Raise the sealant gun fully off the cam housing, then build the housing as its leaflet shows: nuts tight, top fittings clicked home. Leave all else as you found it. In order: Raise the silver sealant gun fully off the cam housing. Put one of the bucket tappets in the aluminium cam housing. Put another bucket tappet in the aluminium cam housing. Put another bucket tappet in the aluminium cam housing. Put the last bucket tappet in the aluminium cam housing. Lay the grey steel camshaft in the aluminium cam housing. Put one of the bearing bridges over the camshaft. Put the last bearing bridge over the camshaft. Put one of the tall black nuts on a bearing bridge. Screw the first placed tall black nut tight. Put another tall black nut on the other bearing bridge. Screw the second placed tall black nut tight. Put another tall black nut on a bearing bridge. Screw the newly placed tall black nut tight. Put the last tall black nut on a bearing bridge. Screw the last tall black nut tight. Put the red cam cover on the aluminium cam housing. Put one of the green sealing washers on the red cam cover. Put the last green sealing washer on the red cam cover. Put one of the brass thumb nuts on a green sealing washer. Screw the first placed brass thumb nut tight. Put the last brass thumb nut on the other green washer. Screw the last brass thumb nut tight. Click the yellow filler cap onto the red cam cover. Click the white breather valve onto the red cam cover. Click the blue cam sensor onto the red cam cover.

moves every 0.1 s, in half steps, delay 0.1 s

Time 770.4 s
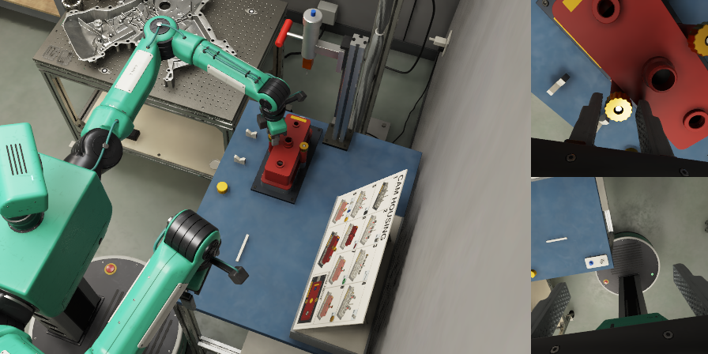C561 R468785351500600500466500406110e414770287 L505883497500600500542500409036e424826545

L497496500500392500500
L497496500500392500500
L497498500500392500500
L497498500501392499500
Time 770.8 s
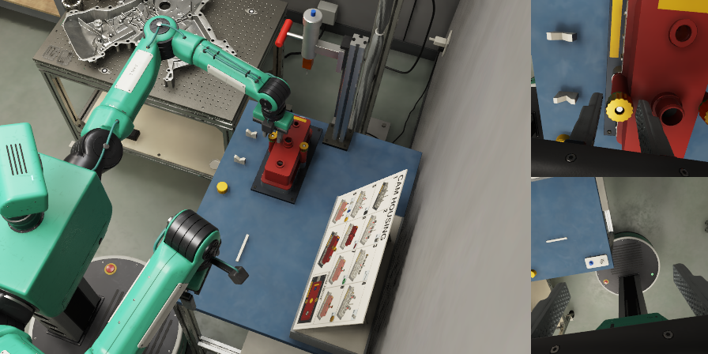C561 R468785351500600500466500406110e414770287 L505883498500600500594500465036e424826545

L497498497501392499500
L497496497500400500500
L499496499500436500500
hold
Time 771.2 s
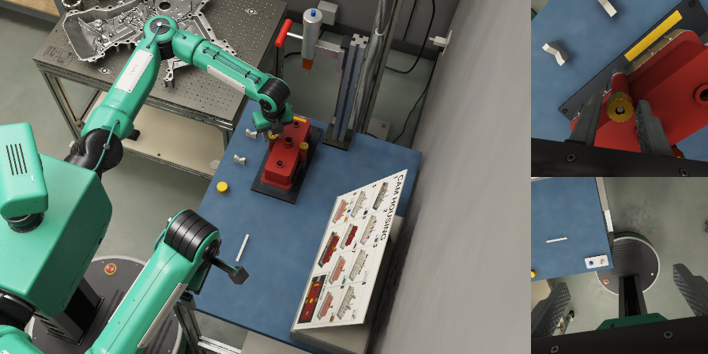C561 R468785351500600500466500406110e414770287 L505883498500600500592500540036e424826545

L497498500500496500500
L496498499
hold
L497498497501508499464
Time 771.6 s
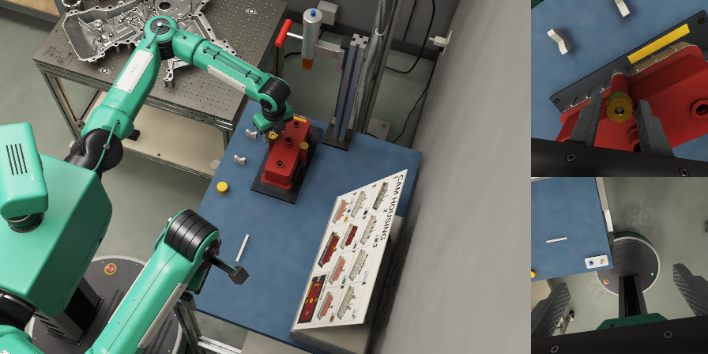C561 R468785351500600500466500406110e414770287 L505883498500600500586500550036e424826545

L499498499501544499500
L499496499500584500500
L496496499500604500500
L497498497500608500500
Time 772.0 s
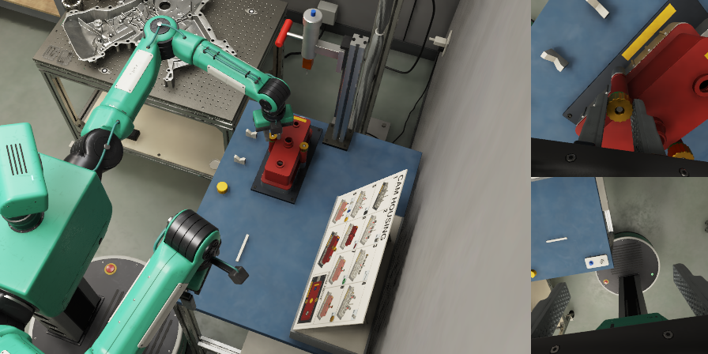C561 R468785351500600500466500406110e414770287 L505883498500600501599500512025e424826545

L499498499500608500500
L499498499500610500500
L499498499500608500500
L499498499500608500500
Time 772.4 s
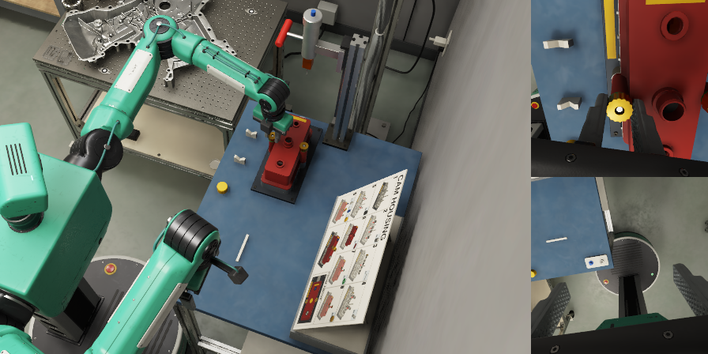C561 R468785351500600500466500406110e414770287 L505883498501600500579500439025e424825545

L499498499500608500500
L499498499500608500500
L499498499500610500500
L499498499500608500500
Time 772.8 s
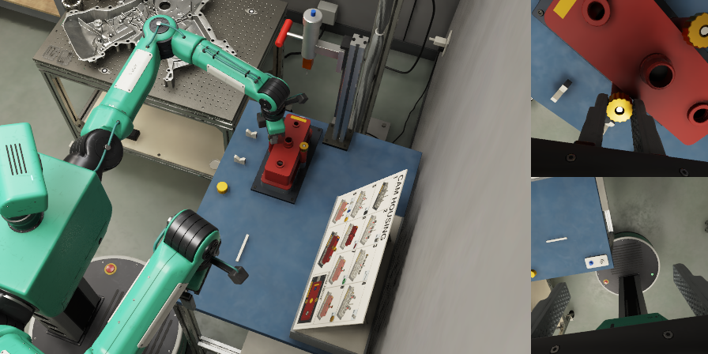C561 R468785351500600500466500406110e414770287 L505883498501600500512500401025e424825545

L497496497500608500500
L497496497500608500500
L497498497500608500500
L497498497500608500500
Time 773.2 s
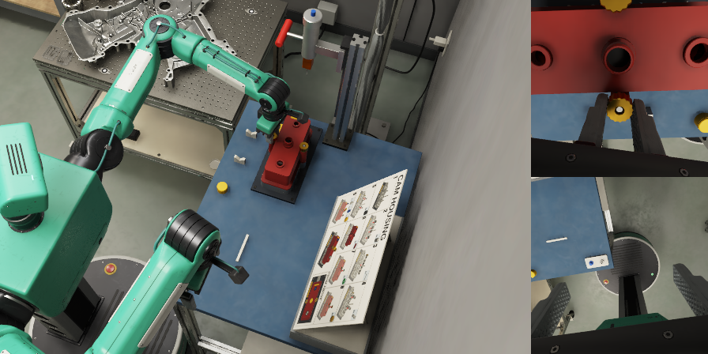C561 R468785351500600500466500406110e414770287 L505883498500600499439500421025e424825545

L497498497500610500500
L497498497500608500500
L497498497500608500500
L497498497500608500500
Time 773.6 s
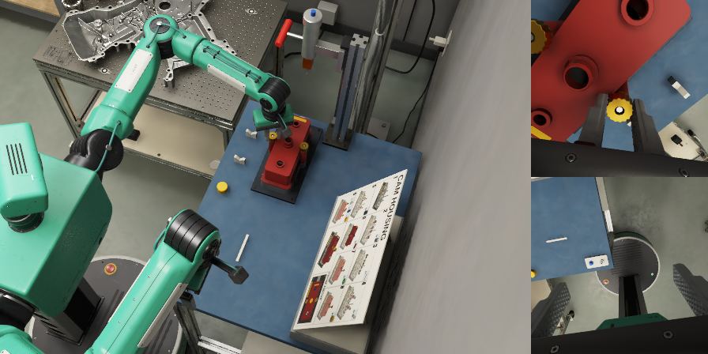C561 R468785351500600500466500406110e414770287 L505883498500600499401500487025e424825545

L497498497500608500500
L497498497500610500500
L497498497500608500500
L497498497500608500500
